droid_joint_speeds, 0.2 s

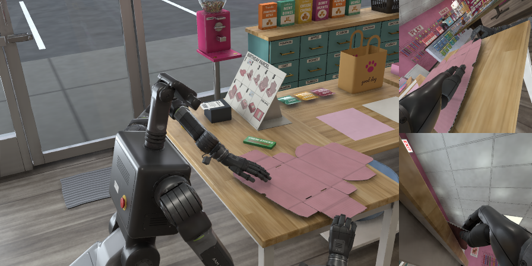R joints 35 16 12 64 140 -69 -110, 627 -261 767, 71 70 -3, 2 3 100, 0, tips 16 41 124, 19 53 125, 4 53 125, -12 49 121, -28 51 109. L joints 113 54 -113 136 35 -45 67, 448 88 761, 16 -13 -98, -75 63 -21, 29, tips 56 -104 74, 27 -143 96, 4 -153 102, -17 -145 97, -40 -123 85. Torso joints 129. Base. Camera -249 -1216 1738, 33 83 -45, 92 -40 -5

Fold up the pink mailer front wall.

[-0.13, 0.00, 0.03, 0.17, 0.01, 0.03, 0.07, 1.00, 0.000, 0.000, 0.000, 0.000, 0.000, 0.000, 0.000, 0.000, 0.000, 0.000, 0.000, 0.000, 0.000, 0.000, 0.000, 0.00, 0.00, 0.00, 0.00, 0.00, 0.00, 0.00, 0.69, 0.000, 0.000, 0.000, 0.000, 0.000, 0.000, 0.000, 0.000, 0.000, 0.000, 0.000, 0.000, 0.000, 0.000, 0.000, 0.000, 0.000, 0.000, 0.00]
